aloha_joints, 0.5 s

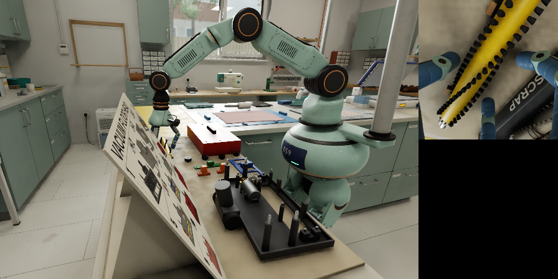R joints 12 52 72 2 50 -13, 611 -126 37, 3 0 -100, 100 0 3, 70, tips 0 -43 146, 37 21 147, -37 21 147. Torso joints 311. Base. Camera 690 705 353, -30 -90 -33, -95 31 2
[0.202, 0.901, 1.254, 0.032, 0.868, -0.223, 0.49, 0.000, -0.043, 0.146, 0.037, 0.021, 0.147, -0.037, 0.021, 0.147, 0.311, 0.000, 0.000, 0.000]

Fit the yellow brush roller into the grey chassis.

[0.203, 0.904, 1.255, 0.033, 0.864, -0.223, 0.39, 0.000, -0.034, 0.147, 0.032, 0.018, 0.148, -0.032, 0.018, 0.148, 0.311, 0.000, 0.000, 0.000]
